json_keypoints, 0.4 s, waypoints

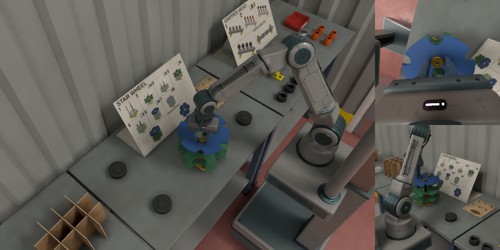R 432 332 205, 0 0 -100, 86 52 0, 37. Base. Camera -12 969 1308, 38 -47 -80, -76 -65 1
{"arm": {"points": [432.6, 331.8, 324.8, 407.9, 317.5, 204.8, 456.8, 347.0, 204.8]}, "base": [0.0, 0.0, 0.000]}

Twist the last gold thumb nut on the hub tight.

{"arm": {"points": [432.5, 332.8, 324.8, 429.4, 304.5, 204.8, 434.7, 361.4, 204.8]}, "base": [0.0, 0.1, 0.000]}
